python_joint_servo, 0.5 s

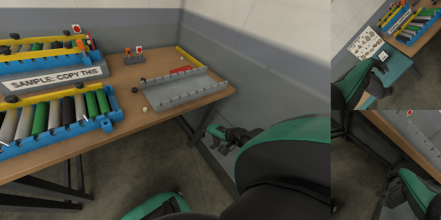R joints -53 23 37 140 45 -50 -4, 268 -374 746, 0 0 -100, 100 0 0, 46, tips 15 16 125, 24 76 126, 6 77 125, -10 40 66, -21 39 59. L joints 141 123 -86 108 97 -100 -23, 274 559 1063, 1 0 -100, -98 19 -1, 46, tips 15 -16 124, 24 -78 126, 7 -77 125, -10 -40 66, -22 -39 59. Torso joints 207. Base. Head -28 40. Camera 147 -40 1252, 56 -36 -75, -46 -88 8
right.servo_j([-0.921, 0.408, 0.650, 2.450, 0.793, -0.871, -0.063])
right.gripper.move(0.046)
right.move_thumb(0.015, 0.016, 0.125)
right.move_index(0.024, 0.076, 0.126)
right.move_middle(0.006, 0.077, 0.125)
right.move_ring(-0.010, 0.040, 0.066)
right.move_little(-0.021, 0.039, 0.059)
left.servo_j([2.468, 2.144, -1.497, 1.885, 1.690, -1.749, -0.396])
left.gripper.move(0.046)
left.move_thumb(0.015, -0.016, 0.124)
left.move_index(0.024, -0.078, 0.126)
left.move_middle(0.007, -0.077, 0.125)
left.move_ring(-0.010, -0.040, 0.066)
left.move_little(-0.022, -0.039, 0.059)
torso.move(0.207)
base.move(0.000, 0.000, 0.000)
head.move(-0.490, 0.699)

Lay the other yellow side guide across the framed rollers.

right.servo_j([-0.823, 0.566, 1.007, 2.445, 1.118, -1.152, -0.043])
right.gripper.move(0.042)
right.move_thumb(0.014, 0.018, 0.124)
right.move_index(0.024, 0.075, 0.125)
right.move_middle(0.006, 0.075, 0.125)
left.servo_j([2.468, 2.145, -1.498, 1.885, 1.689, -1.748, -0.397])
left.move_thumb(0.015, -0.017, 0.124)
left.move_little(-0.021, -0.039, 0.059)
